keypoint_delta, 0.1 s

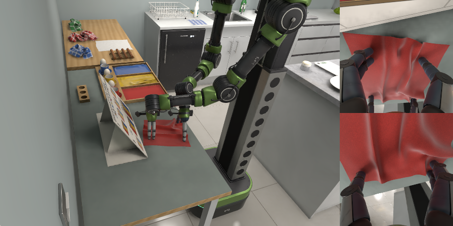R 137 871 1021, 1 100 1, -12 -1 99, 126, tips 0 -78 144, 12 77 145, -12 76 145. L -34 869 1002, 1 100 -1, -9 1 100, 98, tips 0 58 145, 12 -57 146, -12 -57 146. Base. Camera 1685, 5 60 80, 100 -8 0

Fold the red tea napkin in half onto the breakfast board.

R500503500499500501499499501t500501501i500500500m500500500 L500502500500499504501499495i500499500m500500500 B500500500
